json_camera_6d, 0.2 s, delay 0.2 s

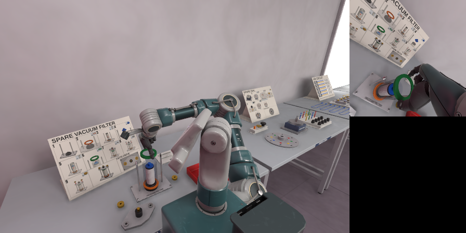R -119 162 814, 16 89 43, -48 -31 82, 48, tips 16 5 124, 15 91 126, 7 45 63, -10 43 56, -22 41 51. Base. Camera 657, -2 -93 -37
{"arm": {"position": [-0.119, 0.162, 0.814], "rotation": [-0.860, 0.342, -0.379, -0.484, -0.306, 0.820], "gripper": 0.048, "thumb": [0.016, 0.005, 0.124], "index": [0.015, 0.091, 0.126], "middle": [0.007, 0.045, 0.063], "ring": [-0.010, 0.043, 0.056], "little": [-0.022, 0.041, 0.051]}, "base": [0.000, 0.000, 0.000]}

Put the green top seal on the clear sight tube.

{"arm": {"position": [-0.120, 0.191, 0.826], "rotation": [-0.845, 0.351, -0.403, -0.509, -0.299, 0.807], "gripper": 0.033, "thumb": [0.016, 0.017, 0.124], "index": [0.016, 0.080, 0.126], "middle": [0.007, 0.044, 0.063], "ring": [-0.010, 0.043, 0.056], "little": [-0.021, 0.041, 0.052]}, "base": [0.000, 0.000, 0.000]}
